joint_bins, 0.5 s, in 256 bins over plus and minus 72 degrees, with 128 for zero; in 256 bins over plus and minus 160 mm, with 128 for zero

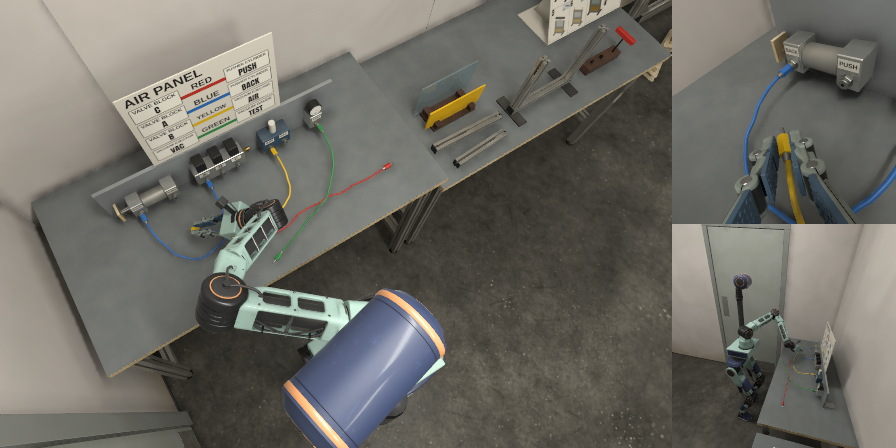R joints -60 69 -59 120 -42 -80 -128, 561 263 87, 49 65 -58, 80 -61 -1, 14. Torso joints 387. Base. Camera -42 223 1376, 30 -23 -93, -52 -85 4

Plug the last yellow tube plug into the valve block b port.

124 124 127 139 148 148 138 0 130 128 128 128
